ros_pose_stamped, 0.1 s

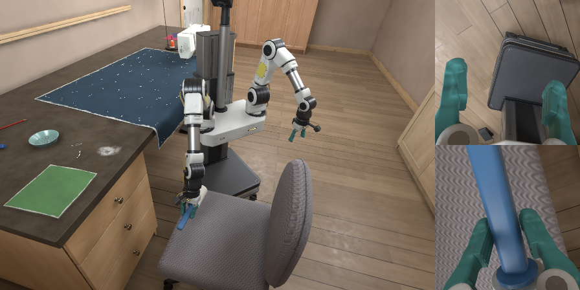R 447 -445 596, 21 -27 -94, -77 -63 1, 23. L 359 220 704, 0 0 -100, 0 -100 0, 72. Camera 993 -661 1410, -67 42 -62, 50 87 4
right_pose: {position: {x: 0.4470, y: -0.4446, z: 0.5958}, orientation: {x: 0.890, y: -0.421, z: 0.155, w: 0.079}}
right_gripper: {position: 0.0229}
left_pose: {position: {x: 0.3591, y: 0.2203, z: 0.7036}, orientation: {x: -1.000, y: 0.000, z: 0.001, w: 0.001}}
left_gripper: {position: 0.0720}

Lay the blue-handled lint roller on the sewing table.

right_pose: {position: {x: 0.4228, y: -0.4598, z: 0.6452}, orientation: {x: 0.890, y: -0.422, z: 0.149, w: 0.086}}
right_gripper: {position: 0.0001}
left_pose: {position: {x: 0.3591, y: 0.2204, z: 0.7036}, orientation: {x: -1.000, y: 0.000, z: 0.000, w: 0.000}}
